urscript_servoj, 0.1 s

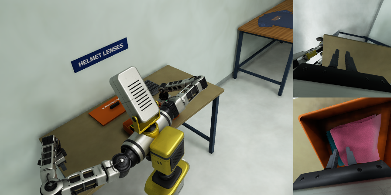R joints 67 104 -89 113 -94 68 23, 270 -490 38, 0 0 -100, 22 98 0, 25. L joints 111 66 -106 105 -81 92 -67, 421 327 182, 0 0 -100, 97 -26 0, 20. Torso joints 431. Base. Camera -509 626 1215, 52 -61 -61, -81 -58 -11
servoj([1.1778, 1.8082, -1.5613, 1.9696, -1.6342, 1.1919, 0.3968]) # right
rq_move(197) # right
servoj([1.9455, 1.1513, -1.8499, 1.8256, -1.4093, 1.5977, -1.1755]) # left
rq_move(209) # left
set_torso([0.431])
set_base([0.000, 0.000, 0.0000])

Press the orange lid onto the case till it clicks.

set_base([0.000, 0.000, 0.0002])
